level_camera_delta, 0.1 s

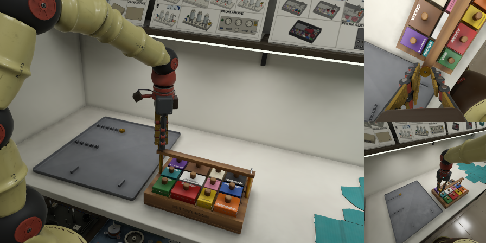R -39 502 841, 0 100 1, 17 0 -98, 23. Base. Camera 1545, 3 45 89, 100 -6 0

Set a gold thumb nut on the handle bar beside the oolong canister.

R500501499500509500477 B500500500
